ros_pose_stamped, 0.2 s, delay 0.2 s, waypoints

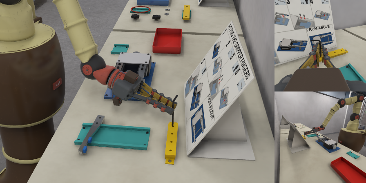R 726 -181 81, 95 -7 -32, -7 -100 0, 4. Base. Camera 984 -1097 691, -32 80 -50, 93 36 -1
pose: {position: {x: 0.7256, y: -0.1809, z: 0.0810}, orientation: {x: 0.811, y: -0.028, z: 0.584, w: 0.021}}
gripper: {position: 0.0045}
base: {forward: 0.0000, left: 0.0000, turn_left: 0.000}

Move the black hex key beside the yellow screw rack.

pose: {position: {x: 0.7249, y: -0.1801, z: 0.0789}, orientation: {x: 0.812, y: -0.029, z: 0.583, w: 0.021}}
gripper: {position: 0.0002}
base: {forward: 0.0004, left: -0.0006, turn_left: 0.000}
